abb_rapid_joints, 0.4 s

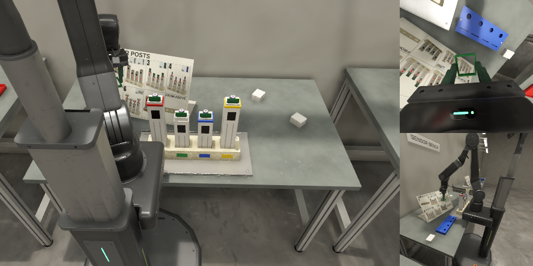R joints -20 23 112 9 42 -16, 403 83 258, 2 12 -99, -50 86 9, 46. Torso joints 499. Base. Camera -521 -247 926, 70 -1 -72, 1 -100 2
MoveAbsJ [-20.4,23.0,111.5,8.8,42.4,-15.7], vmax, fine, tool0;
g_MoveTo 45.8;
Set_torso [499.2];
Set_base [0.0,0.0,0.0];

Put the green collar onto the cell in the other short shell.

MoveAbsJ [-3.3,13.2,112.4,9.5,56.3,-53.5], vmax, fine, tool0;
g_MoveTo 35.8;
